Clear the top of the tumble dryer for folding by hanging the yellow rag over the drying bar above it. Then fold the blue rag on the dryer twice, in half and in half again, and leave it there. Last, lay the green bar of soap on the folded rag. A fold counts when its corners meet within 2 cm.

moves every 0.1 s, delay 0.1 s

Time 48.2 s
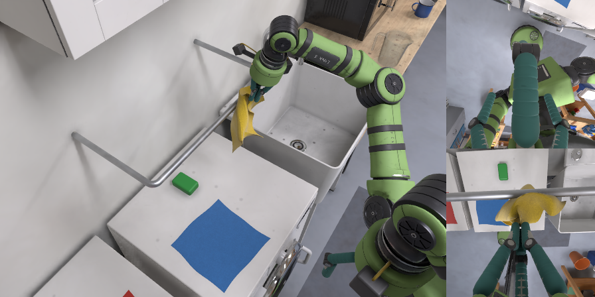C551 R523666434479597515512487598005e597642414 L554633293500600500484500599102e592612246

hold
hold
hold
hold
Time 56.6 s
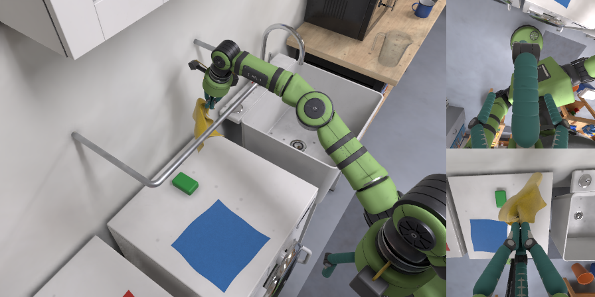C551 R490697458478596516511486598005e558655408 L554633293500600500484500599102e592612246

hold
hold
hold
hold
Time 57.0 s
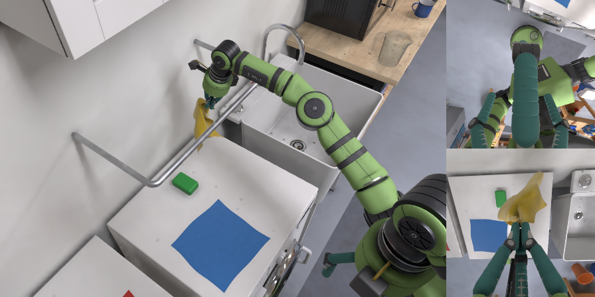C551 R490697458478596516511486598005e558655408 L554633293500600500484500599102e592612246

hold
hold
hold
hold
hold
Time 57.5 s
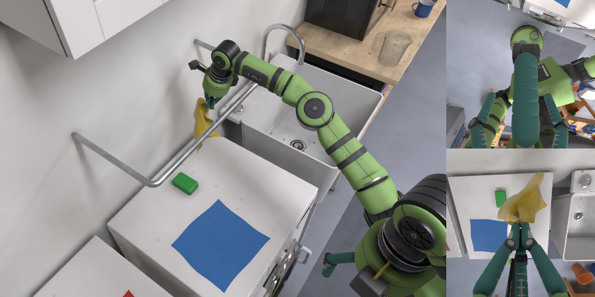C551 R490697458478596516511486598005e558655408 L554633293500600500484500599102e592612246

hold
hold
hold
hold
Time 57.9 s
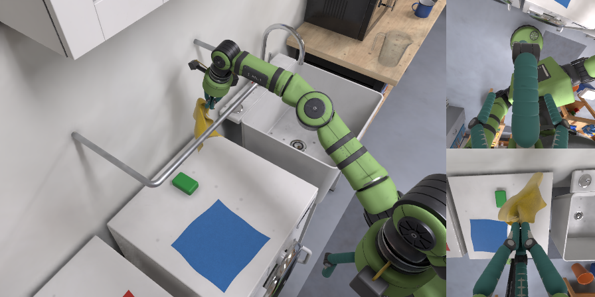C551 R490697458478596516511486598005e558655408 L554633293500600500484500599102e592612246

hold
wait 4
R502481498501500501500
R505462496501500502500
R508446494502500503500
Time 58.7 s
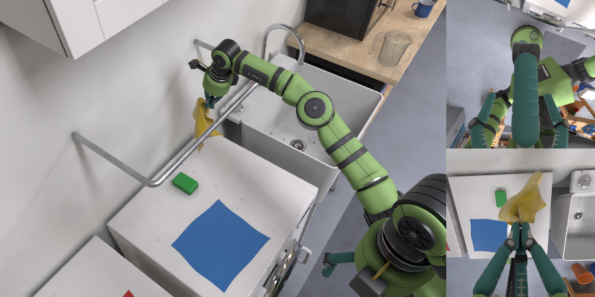C551 R490694458477596517511486598005e558655408 L554633293500600500484500599102e592612246

R513445491502500503500
R519452486
R527461481500500499500
R533471476498500497500
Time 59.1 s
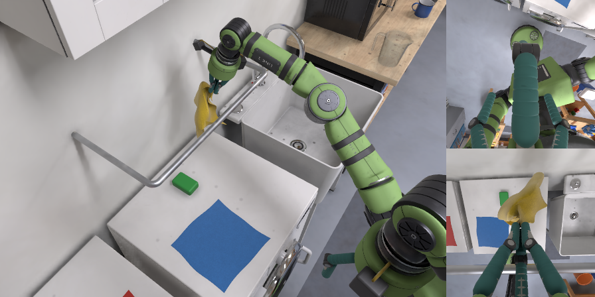C551 R495676454474595519512484598005e562647406 L554633292500600500484500599102e592612246

R537478474497500496500e543487512
R537486473
R537493473498500497500
R536500474498500497500
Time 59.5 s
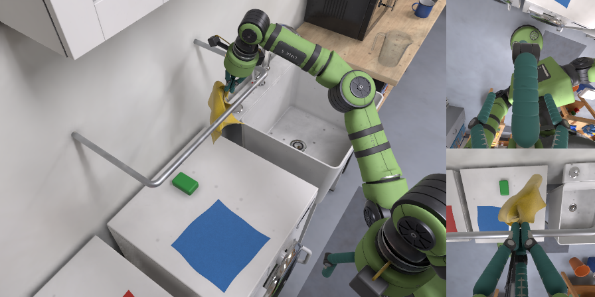C551 R508668445477596517512486598005e578641410 L554633293500600500484500599102e592612246

R535505475498500497500
R531510477498500497500
R528514479
R525518481
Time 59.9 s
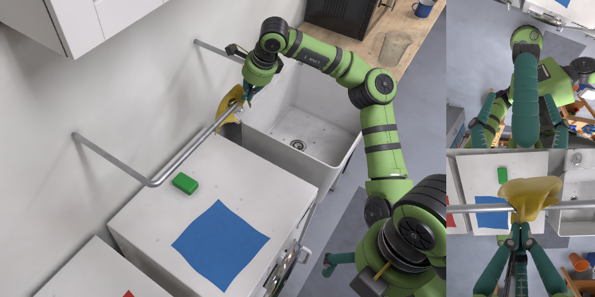C551 R519670437479597515511487598005e592643414 L554633293500600500484500599102e592611246

R522519483
R515514488
hold
hold
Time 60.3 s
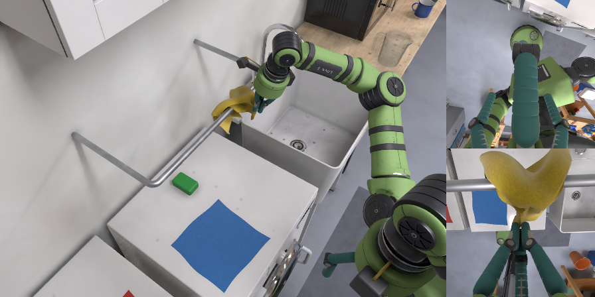C551 R527675431480597515511487599005e601649418 L554633293500600500484500599102e592611246

hold
hold
hold
hold
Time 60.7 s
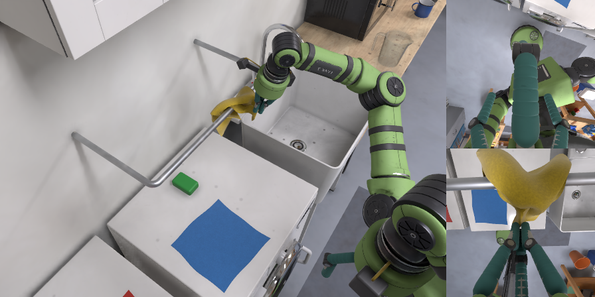C551 R526676431481597515511487599005e601649418 L554633293500600500484500599102e592611246

hold
hold
hold
hold
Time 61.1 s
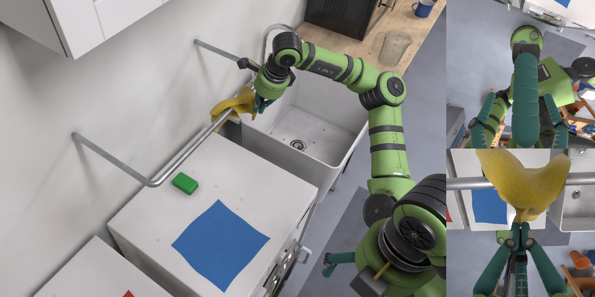C551 R527675431481597515511487599005e601649418 L554633293500600500484500599102e592611246

hold
hold
hold
hold
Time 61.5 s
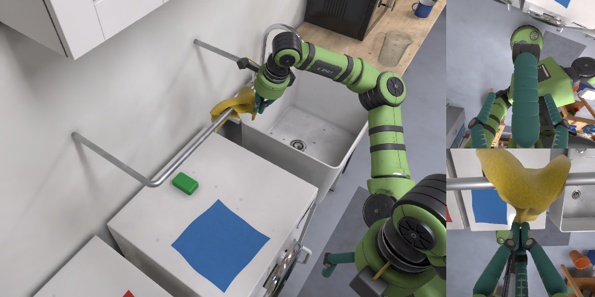C551 R527675431481597515511487599005e601649418 L554633293500600500484500599102e592611246

hold
hold
hold
hold
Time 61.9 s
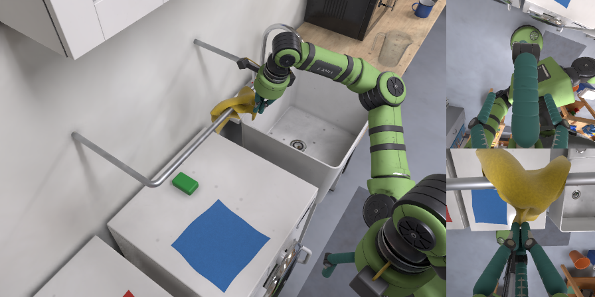C551 R527675431481597515511487599005e601649418 L554633293500600500484500599102e592611246

hold
hold
hold
hold
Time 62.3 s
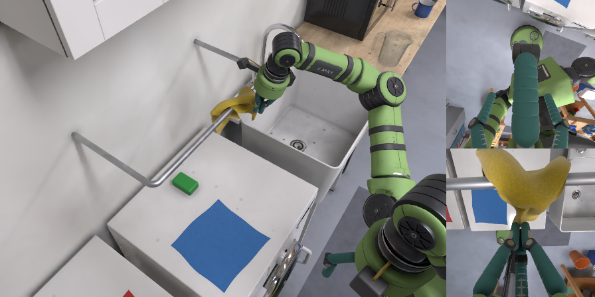C551 R527675431481597515511487599005e601649418 L554633293500600500484500599102e592611246

hold
hold
hold
hold
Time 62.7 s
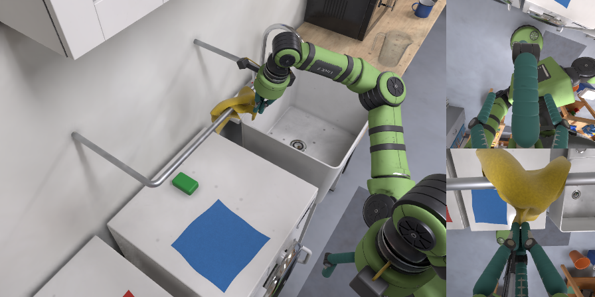C551 R527675431481597515511487599005e601649418 L554633293500600500484500599102e592611246

hold
hold
hold
hold
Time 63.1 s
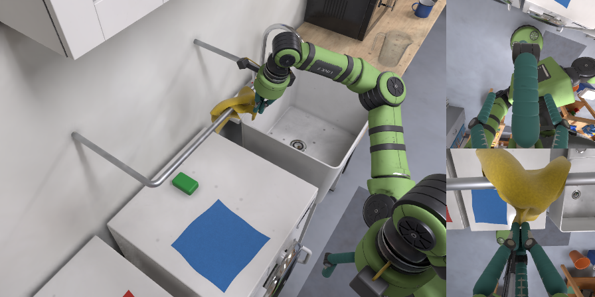C551 R527675431481597515511487599005e601649418 L554633293500600500484500599102e592611246

R503507498501500503500
R506513496503500505500
R508518495505500507500
R508518495505500507500
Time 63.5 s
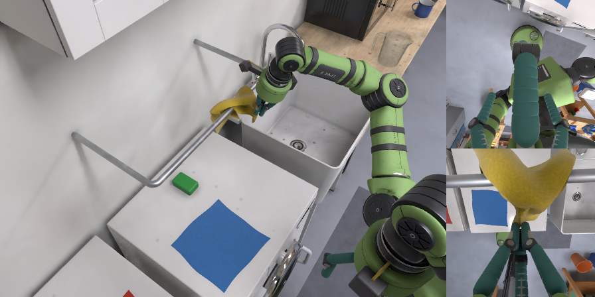C551 R528678430477596517511486598005e604651419 L554633293500600500484500599102e592611246

R507519495505500506500
R505520495504500506500
R504521496504500505500
R503520497503500505500
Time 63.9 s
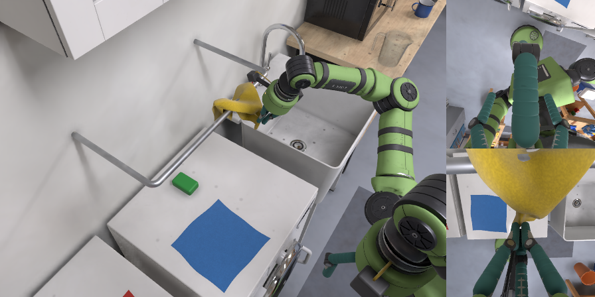C551 R530685429469593522513481597005e612655419 L554633293500600500484500599102e592611246

R503514498502500503500
R502507500501500502500
hold
hold
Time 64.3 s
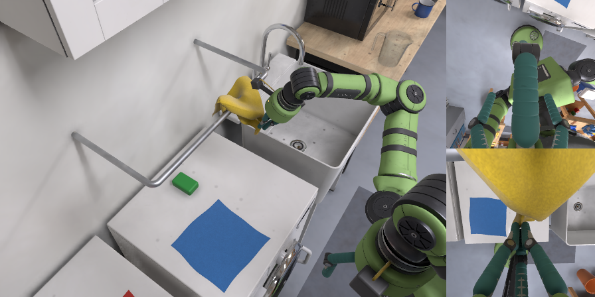C551 R531690428466591525514479597005e617657419 L554633293500600500484500599102e592611246

hold
hold
hold
hold
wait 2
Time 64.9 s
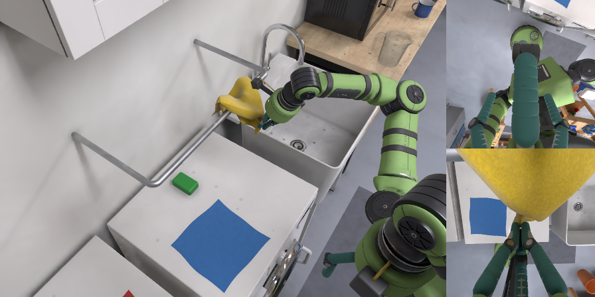C551 R531690428466591525514479597005e618657419 L554633293500600500484500599102e592611246

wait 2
R498495501499500498500
R497490502498500496500
R496486503497500495500
R496486503496500495500
R496486503496500495500
